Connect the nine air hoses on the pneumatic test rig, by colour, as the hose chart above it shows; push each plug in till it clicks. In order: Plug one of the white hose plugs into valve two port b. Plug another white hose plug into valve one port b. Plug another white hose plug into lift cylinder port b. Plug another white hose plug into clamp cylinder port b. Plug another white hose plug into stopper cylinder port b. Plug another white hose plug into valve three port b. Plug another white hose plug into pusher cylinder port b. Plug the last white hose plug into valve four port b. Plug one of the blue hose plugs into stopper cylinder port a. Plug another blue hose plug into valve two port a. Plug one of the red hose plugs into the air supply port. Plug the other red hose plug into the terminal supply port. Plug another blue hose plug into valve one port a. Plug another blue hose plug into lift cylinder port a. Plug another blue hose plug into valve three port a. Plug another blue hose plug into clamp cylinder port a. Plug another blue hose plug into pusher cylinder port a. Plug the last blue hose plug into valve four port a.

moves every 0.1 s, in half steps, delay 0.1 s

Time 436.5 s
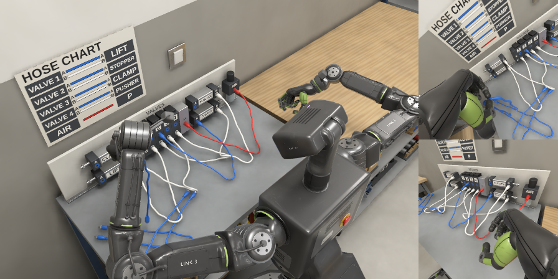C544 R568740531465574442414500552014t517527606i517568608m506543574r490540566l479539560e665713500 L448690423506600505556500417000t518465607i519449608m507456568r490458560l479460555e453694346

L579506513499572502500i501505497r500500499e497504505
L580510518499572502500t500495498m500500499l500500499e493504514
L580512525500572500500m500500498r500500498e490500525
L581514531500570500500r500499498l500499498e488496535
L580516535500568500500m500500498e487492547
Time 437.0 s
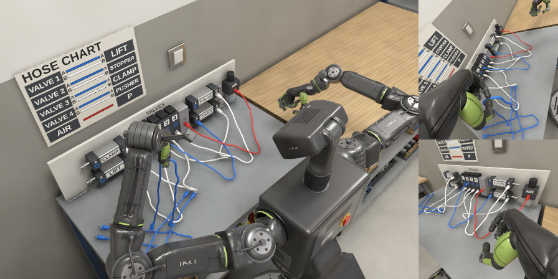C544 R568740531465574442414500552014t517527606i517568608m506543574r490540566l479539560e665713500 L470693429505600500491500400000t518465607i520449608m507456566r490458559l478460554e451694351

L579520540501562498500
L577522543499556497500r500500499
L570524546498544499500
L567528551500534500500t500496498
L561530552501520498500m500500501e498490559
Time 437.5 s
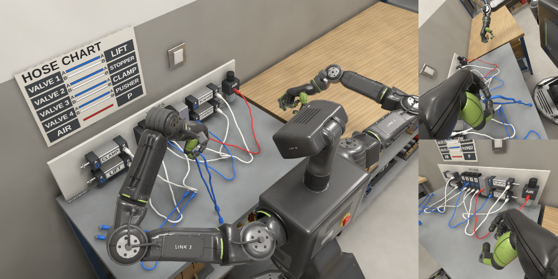C544 R568740531465574442414500552014t517527606i517568608m506543574r490540566l479539560e665713500 L490699441504600497443499418000t518465607i520449608m507456565r490458558l478459553e448692368

L559532555501512498500t500497498i500504497r500500501l500500501e502488557
L556532556t500496498
L554534559i501505497
L553536561t500495498
L552538562r500500499l501500499
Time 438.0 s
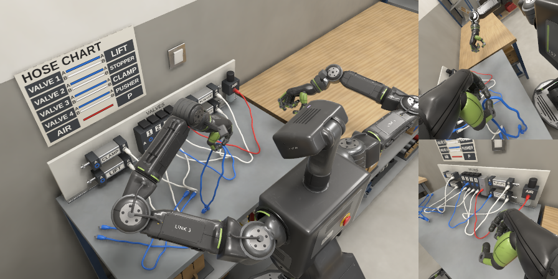C544 R568740531465574442414500552014t517527606i517568608m506543574r490540566l479539560e665713500 L506708457504600496436500423000t518465607i519449608m507456566r490458559l478459553e449689386

L550536561m500500499e516490565
L550538558
L548542557
L546548556
L544552552
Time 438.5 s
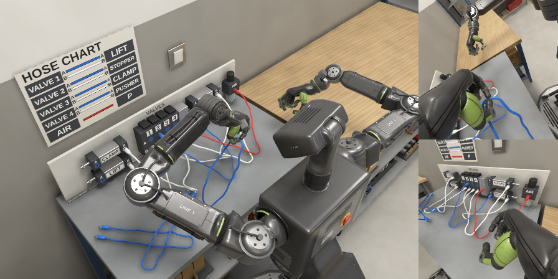C544 R568740531465574442414500552014t517527606i517568608m506543574r490540566l479539560e665713501 L520720475504600496436500423000t518465607i520449608m507456565r490458558l479459552e454689405

L544558549e524510557
L540562547e526512554
L540564544e526518554
L537568542e525524551
L532570539
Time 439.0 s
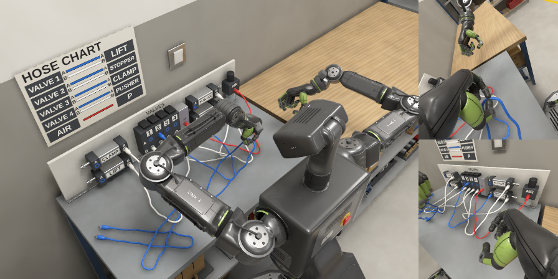C544 R568740531465574442414500552014t517527606i517568608m506543574r490540566l479539560e665713501 L532737489504600496436500423000t518465607i520449608m507456565r490458558l479459552e461694420

L529574532
L527576531
L524578529
L522578525e526538537
L518576520e521534529
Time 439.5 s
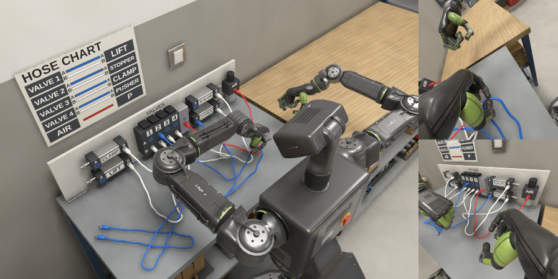C544 R568740531465574442414500552014t517527606i517568608m506543574r490540566l479539560e665713501 L540759498504600496437500423000t518465607i520449608m507456565r490458558l479459552e467704431

L514574515e519538525
L512570511e519538522
L510564507
L507554505t500497498i501504497
L506544502i500504498m500500501r500500501l500500501
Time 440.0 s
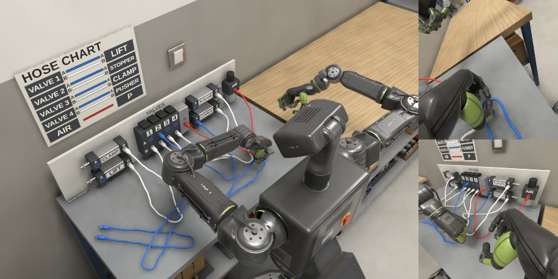C544 R568740531465574442414500552014t517527606i517568608m506543574r490540566l479539560e665713500 L543778503504600497437500423000t518465607i520449608m507456565r490458558l479459552e470714436

L502534501m500500502r500500502l500501502
L501524498m500500503
L501514498r500501501
L501506498
L499500497
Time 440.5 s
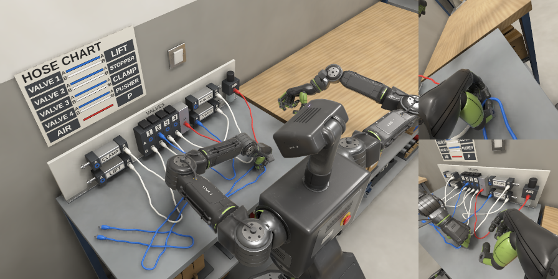C544 R568740531465574442414500552014t517527606i517568608m506543574r490540566l479539560e665713500 L544786503504600497437500423000t518465607i519449608m507456567r490458560l478460554e471719437

Lr500500501
hold
hold
Lt500499499i501501498m500500501l501500501
Lt499506502i499490500m500500502r500500502l500500502
Lt498514500i497479500m499499504r500502503l500501504
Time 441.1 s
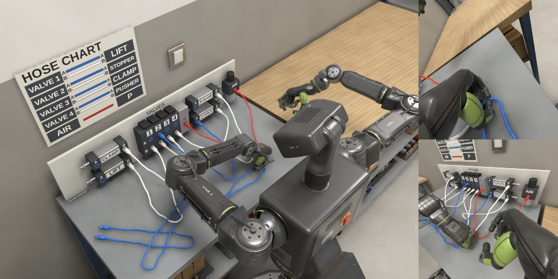C544 R568740531465574442414500552014t517527606i517568608m506543574r490540566l479539560e665713500 L544786503504600497437500423000t518465606i519449608m507456568r490459561l479460555e471719437

Lt498515501i497476500m499500506r500502504l500501504
Lt499511500r500501503
Lt499506499m500501503
Lr500499501
Lt500501499
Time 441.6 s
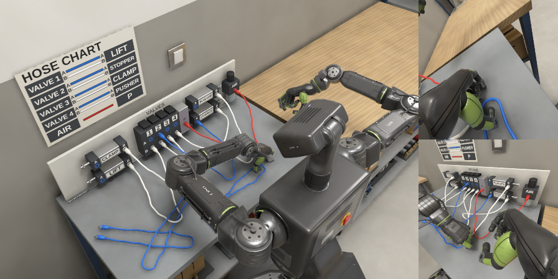C544 R568740531465574442414500552014t517527606i517568608m506543574r490540566l479539560e665713500 L544786503504600497437500423027t516482607i516424608m506456574r490460565l479461559e471719437

hold
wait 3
L499492497
L499480497
L498460496t501495500i500505500
L494440491e493460493
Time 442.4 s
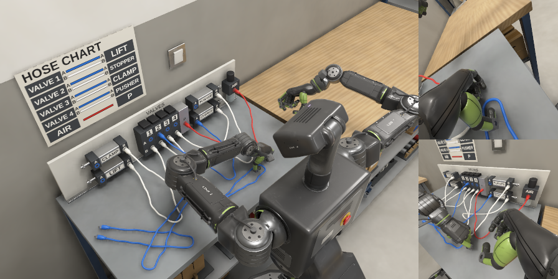C544 R568740531465574442414500552014t517527606i517568608m506543574r490540566l479539560e665713501 L544783503504600497437500423027t516482606i516424608m506457575r490460566l479461559e471716436

L490426486i501505500
L485418483i501505500
L487426484t500499500
L490440486t500501500i500503500
L494462491t500498499i500504498m500500499
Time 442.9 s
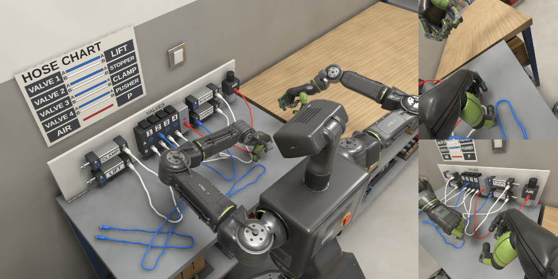C544 R568740531465574442414500552014t517527606i517568608m506543574r490540566l479539560e665713500 L541764500504600497437500423018t517477606i517432608m506457575r490460566l479461559e467706432

Lt501496500i500501500m500500499
L499496497t500496499i500504499
Lt501498500i500499501m500500501
Lt500498499i500502499m500499500
L496498495500496500500t500500501i500498501m500500501
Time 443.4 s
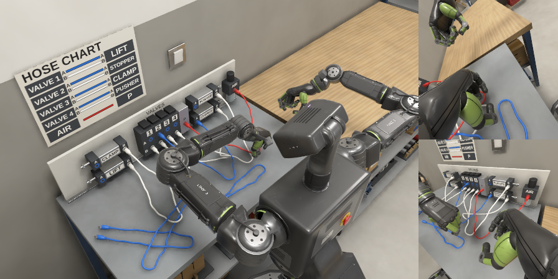C544 R568740531465574442414500552014t517527606i517568608m506543574r490540566l479539560e665713501 L540761500504600497437500423013t517474606i517434607m506457574r490460566l479461559e467705431

L488496489500490500500e494486491
L471494482499478497500e483476476
L446492473499460494500
L426490464499444494500
L412488454500434493500
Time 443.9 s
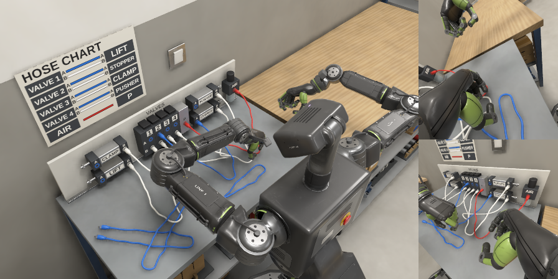C544 R568740531465574442414500552014t517527606i517568608m506543574r490540566l479539560e665713501 L532760495507600498456501410014t517473607i518433608m506457575r490460566l479461559e460699422

L407488451498428492500
L407492451498426492500
L405492452500426493500
L406492450500426493500e473494433
L407494451500426493500e479494439
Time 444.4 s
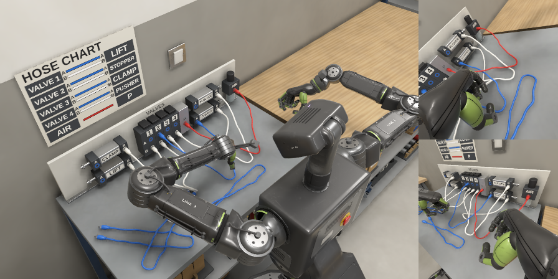C544 R568740531465574442414500552014t517527606i517568608m506543574r490540566l479539560e665713500 L506758482515599506523502403014t517473607i518433608m506457575r490460566l479461559e450697401

L409494449500426493500e482500444
L407496448502426494500e488502450
L406498450505426496500e490504454
L407500451505426496500e491506460
L409504449505424496500e493510468
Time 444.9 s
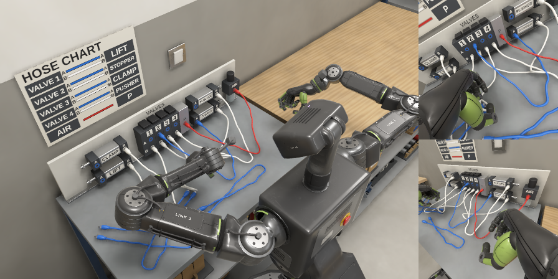C544 R568740531465574442414500552014t517527606i517568608m506543574r490540566l479539560e665713500 L481757469512597520580502441014t517473607i518433608m506457575r490460566l479461559e446698386

L411506449507426497500e495508472
L410506448507424497500e495506472
L407504448507424497500
L409504449506426499500
L407506451504424501500
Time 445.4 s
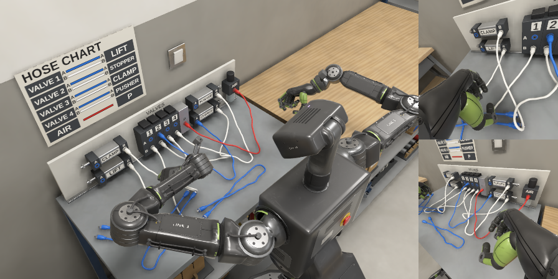C544 R568740531465574442414500552014t517527606i517568608m506543574r490540566l479539560e665713500 L456758456497595531600501507014t517473607i518433608m506457575r490460566l479461559e445702378

L407506451505424503500e497508493
L407506451505424506500e498506499
L410506455505426506500e498510503
L411508456504428505500e499512509
L412510454504428505500
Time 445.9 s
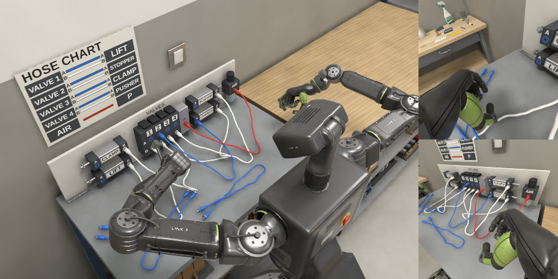C544 R568740531465574442414500552014t517527606i517568608m506543574r490540566l479539560e665713500 L430760443473593526571501570014t517473607i518433608m506457575r490460566l479461559e444704377

L416516457505430506500
L421526463505436506500
L434542469504446505500e496556517
Re499498502 L450556478502460504500e498584513
L466556482501474503500e501576513
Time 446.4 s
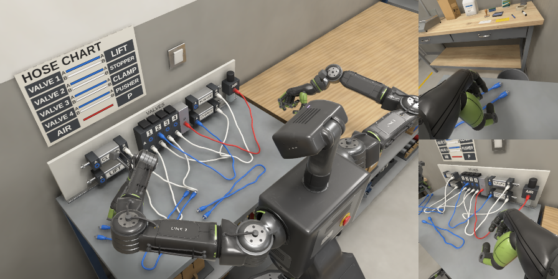C544 R568740531465574442414500552014t517527606i517568608m506543574r490540566l479539560e665713500 L409768433458590509520500598014t517473607i518433608m506457575r490460566l479461559e443717381

L480538486501486503500e502544504
L490518493e502522501
Le501508503
hold
L501500498500500500500
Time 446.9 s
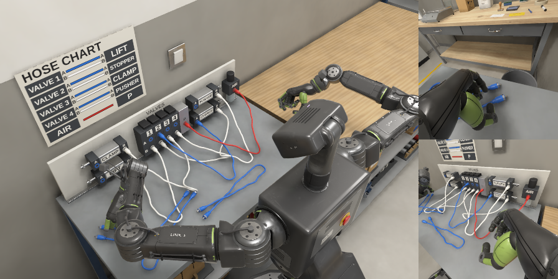C544 R568740531465574443414500552014t517527606i517568608m506543574r490540566l479539560e665713500 L405775431457590505511500599014t517473607i518433608m506457575r490460566l479461559e444723382

hold
L500498500503500499500t499511501i498489500
L499496502504498501500t498515510i497480514
L494496508510498500500t499522516i498469517e500506500
L488498518516500499500t499529514i500472512e501512498
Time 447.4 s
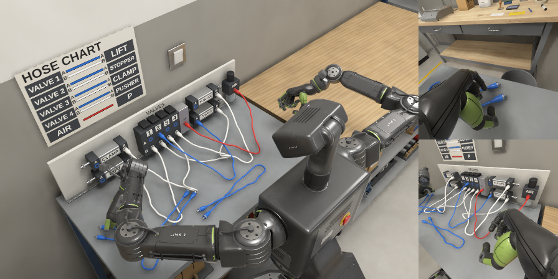C544 R568740531465574442414500552014t517527606i517568608m506543574r490540566l479539560e665713500 L405775432456590507510498599033t516485612i515418617m506457575r490460566l479461559e444724382

L485498521518498498500i501483502e501506498
L484496523520498499500t500515501
L486502520517500500500t500505499
L489510512513500499500
L492516504507500500500e502516497
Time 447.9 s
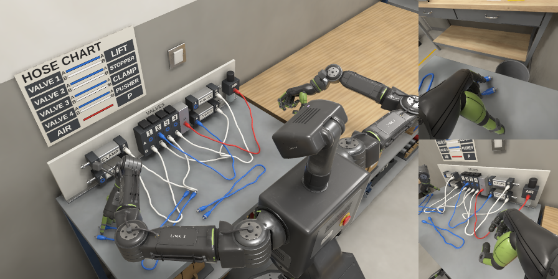C544 R568740531465574442414500552014t517527606i517568608m506543574r490540566l479539560e665713500 L401776438457588520509482598072t515512623i515394624m506457575r490460566l479461559e444725382

L498516496504500501500e502518494
L499512484t500485502i500511502
L497504469500500500500
L496502463494500501500i500513501
L496506473487500501500t500494500i500511493
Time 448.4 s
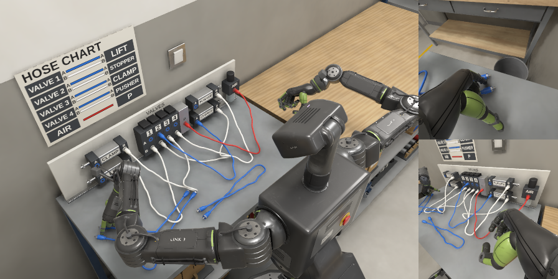C544 R568740531465574442414500552014t517527606i517568608m506543574r490540566l479539560e665713500 L400779435457588522509480598055t515500625i515405626m506457575r490460566l479461559e444728378

L499510484484500501500i500510489
L498510492483500500500t500503499i501511483
L500510493482500502500t499513498i501510488
L500510493483500503500i501510493
L500514493489500502500i501510498
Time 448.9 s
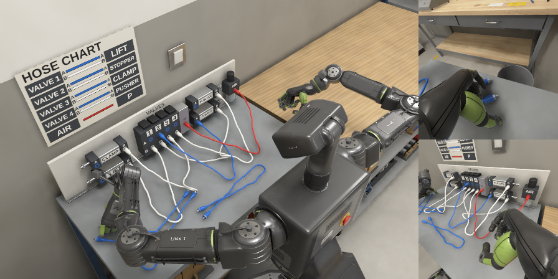C544 R568740531465574442414500552014t517527606i517568608m506543574r490540566l479539560e665713500 L399782431456589508509495599049t515504625i516423609m506457575r490460566l479461559e444729382

L501518496493500500500t500493501i500500499m500500499
L499522497t500480502i501503498m500500497r500500498l500500498
L498528499t499465500i501509495r500500497l501500497
L495528497m500500497
L491528492t497461499i501510496m500500497r500500497l501499497
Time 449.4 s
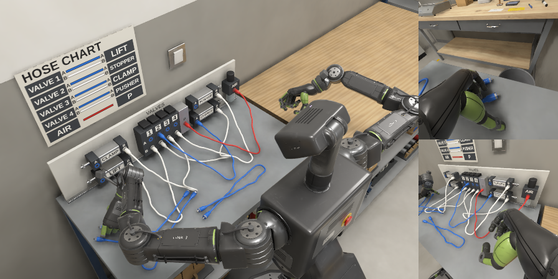C544 R569740531465574443415500552014t517527606i517568608m506543574r490540566l479539560e665713500 L400783432455589508510496599043t521503624i518434605m506457572r490460563l479461557e445730383

Lt496464495i502511497m500500497r500500497
Lt494467490i502510498m500500497l500500498
Lt491476488i501508499m500500497r500500497l500500498
Lt491488488i501506500m500500497l500500498
Lt493498492i500504502m500500497r500499497l500499498
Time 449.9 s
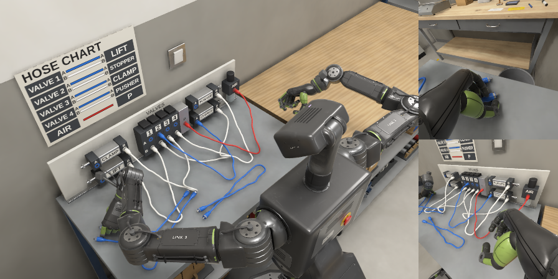C544 R568740531465574442414500552014t517527606i517568608m506543574r490540566l479539560e664713501 L399785430455589506509498600000t524466615i520448599m506457567r491460559l479460554e445731383

Lt495498493m500500497l500499498
Lt498490487i501511502m500499498
Lt499487487i501512501r499499499l500499499
Lt500485487i501513500m500499499
Lt500486491m500499499r499499499
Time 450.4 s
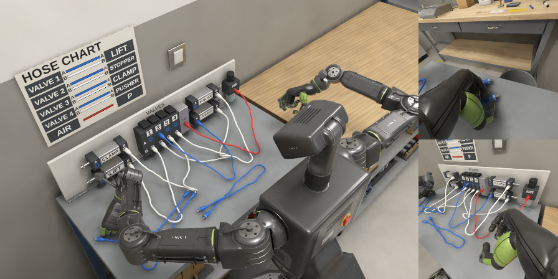C544 R568740531465574442414500552014t517527606i517568608m506543574r490540566l479539560e665713501 L399785430455589504509499600000t519466607i522458598m506456563r490459557l478459551e445731384

Lt500485491i501507501r500498499
hold
L500510500t500488492i500503502m500500501r500499500
L500502500t500491494i500501504m500500502r500500501l500500501
L500488500t499494495i499499505m500501503r500501502l501501502
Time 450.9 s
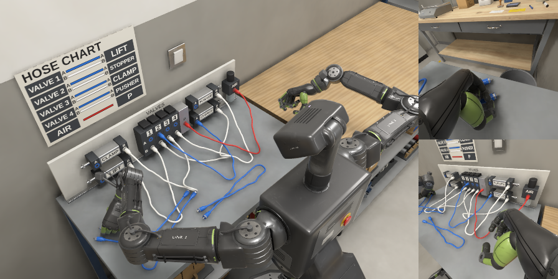C544 R568740531465574442414500552014t517527606i517568608m506543574r490540566l479539560e665713500 L399785430456589504509500600000t519466608i522459598m506455563r490457556l478458551e445731384

L500472500t499497497i499497506m500501504r500501503l501501503
L501462498t499496496i498494507m500501504r500501503l501501503
L501468498t500495495i499495506m500500503r500501503
L501480498t500494495
L499492497i499498504
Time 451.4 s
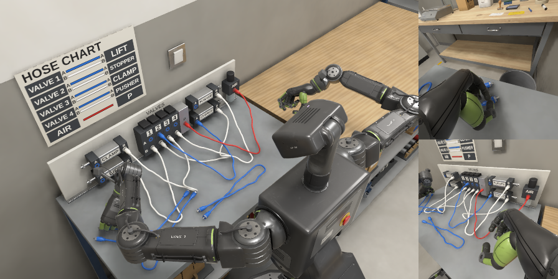C544 R568740531465574442414500552014t517527606i517568608m506543574r490540566l479539560e665713500 L399779430456590504509500600000t518467608i521455602m506456568r490459561l479460555e444728383

Lt500493495i500501502
Li500503499
Lt501494497i501504498r500500499
L504496498t500496498i500501499r499500500
L511494498t500501499i499493501m500500502r500500502l500500502
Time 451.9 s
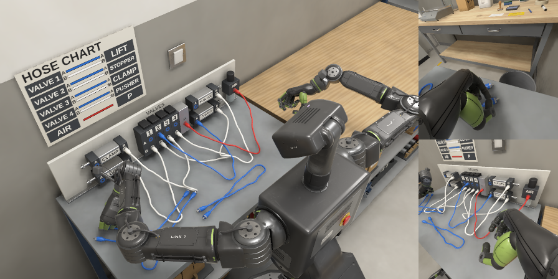C544 R568740531465574442414500552014t517527606i517568608m506543574r490540566l479539560e665713500 L399778430456590504509500600000t518464606i520453606m506456568r490459561l479460555e444728383

L518492498t500507500i498484502m500500505r500499503l501502503e497486501
L524488500t500509502i498484502m500500505r500499503l500502503e497474498
L522488500t500508503i498486502m500501503r500500502l500501503e497478501
L513492499t500504501m500500502
Li499496500r500501501
